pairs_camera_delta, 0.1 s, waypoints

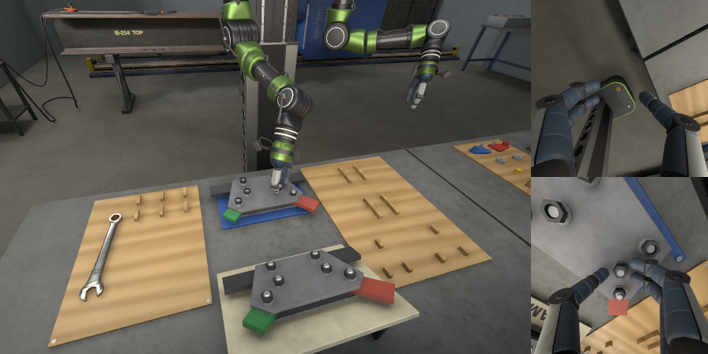R 41 22 736, -3 76 65, 36 -60 71, 29, tips 0 -24 145, 12 22 146, -12 22 147. L 577 -294 982, -4 77 64, -30 60 -74, 55, tips 0 37 146, 12 -35 146, -12 -36 146. Base. Camera 537, 4 -77 -63

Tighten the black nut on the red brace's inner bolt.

R: position x=+0 y=+0 z=+0 rotation rx=+0.3 ry=-5.1 rz=-4.0 grip=-10 thumb thumb_x=+0 thumb_y=+4 thumb_z=+0 index index_x=+0 index_y=-5 index_z=+0 middle middle_x=+0 middle_y=-7 middle_z=+0 | L: position x=+0 y=+0 z=+0 grip=+1 index index_x=+0 index_y=+0 index_z=+0 middle middle_x=+0 middle_y=+0 middle_z=+0 | base forward=+0 left=+0 turn_left=+0.0
